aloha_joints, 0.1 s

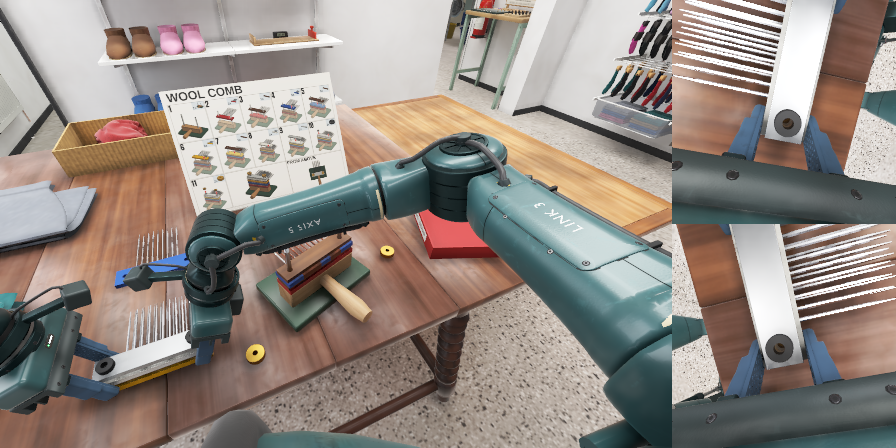R joints 86 7 -102 91 -90 58 -14, 397 113 37, -4 34 -94, 99 12 0, 40. L joints 93 71 -112 119 -85 56 -40, 381 239 40, 4 -35 -94, -99 -12 0, 40. Torso joints 329. Base. Camera 111 -23 488, 73 -21 -65, -28 -96 0
[1.619, 1.234, -1.948, 2.077, -1.492, 0.985, -0.691, 0.36, 1.496, 0.123, -1.783, 1.586, -1.562, 1.011, -0.243, 0.36, 0.329, 0.000, 0.000, 0.000]

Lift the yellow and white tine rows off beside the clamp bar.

[1.586, 1.211, -1.968, 2.054, -1.519, 0.951, -0.691, 0.00, 1.473, 0.116, -1.805, 1.573, -1.596, 0.987, -0.231, 0.00, 0.329, 0.000, 0.000, 0.000]
